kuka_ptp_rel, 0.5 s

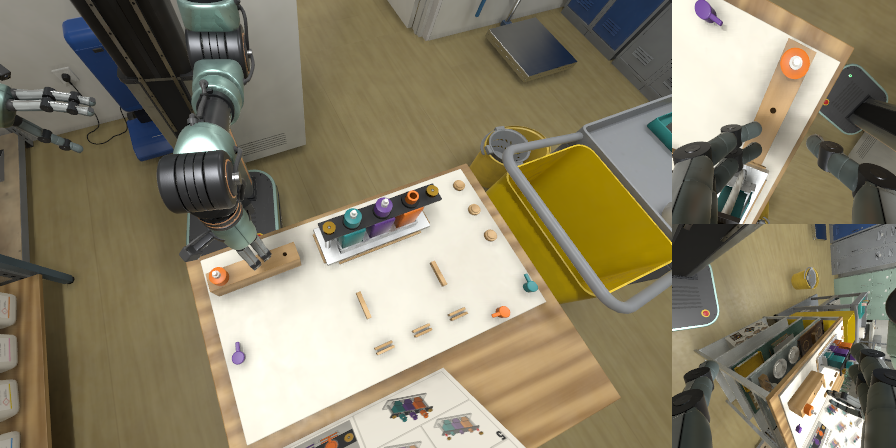R joints -42 8 136 55 -90 -83, 189 -81 195, -3 76 -65, 1 65 76, 126, tips 0 -75 146, 12 74 147, -12 74 147. L joints 7 -3 102 -3 -109 36, 451 221 142, 0 0 -100, -81 -59 0, 44, tips 0 31 145, 12 -30 147, -12 -30 147. Torso joints 945. Base. Camera 649 337 692, -37 10 -92, 14 99 5

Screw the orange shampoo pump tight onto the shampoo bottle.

R: PTP_REL {A1 0.43, A2 1.37, A3 -0.41, A4 1.16, A5 0.71, A6 0.64}
L: PTP_REL {A1 0.37, A2 -0.59, A3 -0.53, A4 -0.77, A5 0.05, A6 -0.16}
L: GRIP(44.1)
SET_base({forward -13.5, left 72.6, turn_left -13.77})
